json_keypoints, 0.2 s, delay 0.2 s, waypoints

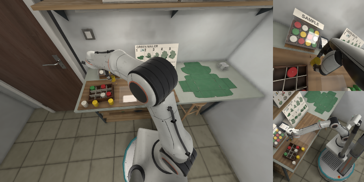R 538 479 133, 0 0 -100, 99 -15 0, 19, tips 21 38 176, 21 94 178, 10 64 89, -14 60 80, -31 59 72. Camera 13 172 697, 58 10 -81, 18 -98 0
{"arm": {"points": [538.5, 478.9, 253.1, 518.8, 481.9, 133.1, 557.7, 475.9, 133.1], "thumb": [21.4, 38.4, 175.8], "index": [21.2, 94.3, 177.6], "middle": [9.6, 63.8, 89.0], "ring": [-14.1, 60.2, 79.5], "little": [-30.9, 58.9, 72.5]}}

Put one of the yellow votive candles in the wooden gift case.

{"arm": {"points": [481.0, 564.4, 250.9, 469.7, 566.5, 130.8, 492.9, 563.1, 130.9], "thumb": [22.1, 48.4, 173.6], "index": [22.6, 83.6, 174.8], "middle": [9.6, 63.3, 89.3], "ring": [-14.5, 59.8, 79.8], "little": [-30.3, 58.7, 73.0]}}
